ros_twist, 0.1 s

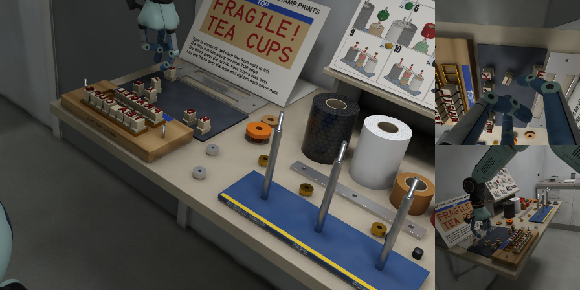R 519 100 79, -5 1 -100, 90 -43 -5, 39, tips 0 28 102, 23 14 146, -23 13 146. Base. Camera -232 -695 589, 66 50 -56, 66 -74 11

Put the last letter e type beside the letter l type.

twist: {linear: {x: 0.172, y: 0.046, z: -0.048}, angular: {x: 0.01, y: -0.07, z: 1.37}}
gripper: {position: 0.038}
thumb: {thumb_x: 0.000, thumb_y: 0.000, thumb_z: 0.000}
index: {index_x: 0.000, index_y: 0.000, index_z: 0.000}
middle: {middle_x: 0.000, middle_y: 0.000, middle_z: 0.000}
cmd_vel: {linear: {x: 0.000, y: 0.000}, angular: {z: 0.00}}
